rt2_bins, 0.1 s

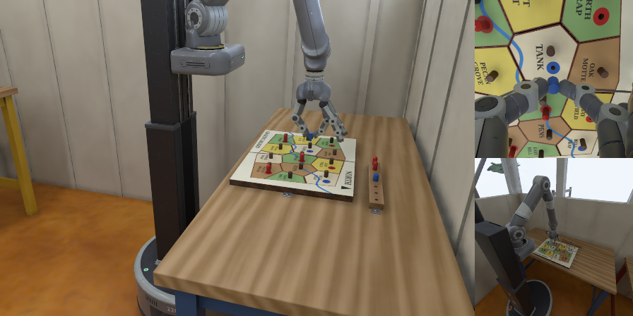R 468 -97 92, 3 0 -100, 100 -5 3, 10, tips 0 -18 175, 30 105 172, 0 15 178, -30 99 175. Base. Camera 586 -1352 517, -27 88 -39, 96 29 1

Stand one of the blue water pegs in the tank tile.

0 128 128 127 127 128 127 255 128 128 128 128 128 128 128 128 128 128 128 128 128 128 128
